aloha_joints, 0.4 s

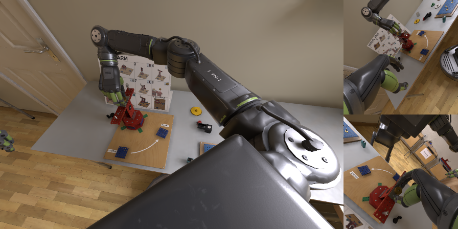R joints 92 6 -90 47 127 -105 -109, 493 -17 1014, 0 1 -100, -91 42 1, 31, tips 16 24 124, 24 69 125, 7 69 125, -10 40 66, -22 39 59. L joints 84 84 -67 109 118 -78 -38, 388 329 1082, 0 0 -100, -42 91 0, 40, tips 15 -19 125, 23 -74 125, 6 -75 126, -10 -40 66, -21 -39 60. Torso joints 432. Base. Head -30 55. Camera 86 -33 1390, 49 -29 -82, -50 -87 0
[1.470, 1.458, -1.162, 1.900, 2.059, -1.354, -0.667, 0.42, 0.015, -0.019, 0.125, 0.023, -0.074, 0.125, 0.006, -0.075, 0.126, -0.010, -0.040, 0.066, -0.021, -0.039, 0.060, 1.608, 0.099, -1.574, 0.816, 2.217, -1.829, -1.899, 0.32, 0.016, 0.024, 0.124, 0.024, 0.069, 0.125, 0.007, 0.069, 0.125, -0.010, 0.040, 0.066, -0.022, 0.039, 0.059, 0.432, 0.000, 0.000, 0.000, -0.520, 0.962]

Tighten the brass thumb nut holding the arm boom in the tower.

[1.470, 1.457, -1.161, 1.901, 2.059, -1.354, -0.666, 0.42, 0.015, -0.018, 0.125, 0.023, -0.075, 0.125, 0.006, -0.075, 0.125, -0.010, -0.040, 0.066, -0.021, -0.039, 0.060, 1.611, 0.061, -1.581, 0.768, 2.190, -1.883, -1.976, 0.32, 0.015, 0.024, 0.124, 0.024, 0.070, 0.125, 0.007, 0.069, 0.125, -0.010, 0.040, 0.066, -0.021, 0.039, 0.059, 0.432, 0.000, 0.000, 0.000, -0.520, 0.962]
